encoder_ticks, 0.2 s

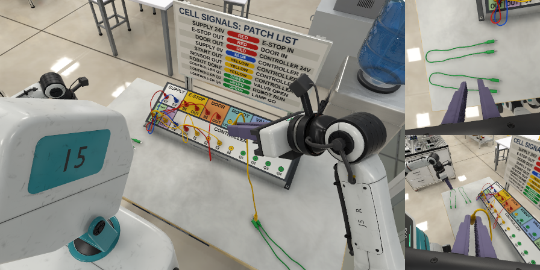R joints 141 60 -89 94 -37 83 -3, 385 -165 523, 26 73 -63, 86 -48 -20, 10. L joints 123 85 -108 116 94 -94 -149, 397 412 182, 17 0 -98, 0 -100 0, 23. Torso joints 342. Base. Camera 15 -272 981, 55 29 -79, 47 -88 0
3653,2736,1034,3112,1626,2996,2016,10,3452,3011,823,3363,3122,976,348,23,342,0,0,2048

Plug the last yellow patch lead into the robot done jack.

3653,2736,1034,3112,1626,2996,2016,0,3452,3011,823,3363,3122,976,348,23,342,0,0,2048
